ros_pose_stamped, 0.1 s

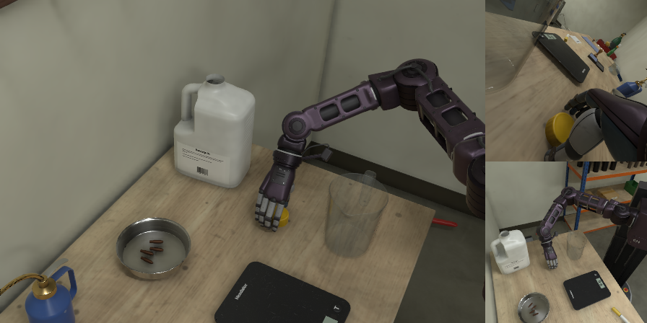R 331 -443 18, 0 0 -100, 64 76 0, 67, tips 13 0 105, 18 79 105, 3 79 105, -10 80 102, -23 81 89. Camera 730 388 934, -26 -72 -64, -95 30 6
pose: {position: {x: 0.3314, y: -0.4434, z: 0.0182}, orientation: {x: -0.343, y: -0.939, z: 0.000, w: 0.002}}
gripper: {position: 0.0670}
thumb: {thumb_x: 0.0127, thumb_y: -0.0002, thumb_z: 0.1046}
index: {index_x: 0.0176, index_y: 0.0793, index_z: 0.1053}
middle: {middle_x: 0.0034, middle_y: 0.0794, middle_z: 0.1052}
ring: {ring_x: -0.0104, ring_y: 0.0799, ring_z: 0.1022}
little: {little_x: -0.0233, little_y: 0.0809, little_z: 0.0893}

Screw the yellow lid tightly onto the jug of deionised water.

pose: {position: {x: 0.3298, y: -0.4423, z: 0.0178}, orientation: {x: -0.343, y: -0.939, z: 0.000, w: 0.002}}
gripper: {position: 0.0592}
thumb: {thumb_x: 0.0127, thumb_y: 0.0047, thumb_z: 0.1045}
index: {index_x: 0.0176, index_y: 0.0746, index_z: 0.1053}
middle: {middle_x: 0.0034, middle_y: 0.0745, middle_z: 0.1052}
ring: {ring_x: -0.0104, ring_y: 0.0750, ring_z: 0.1022}
little: {little_x: -0.0230, little_y: 0.0770, little_z: 0.0905}
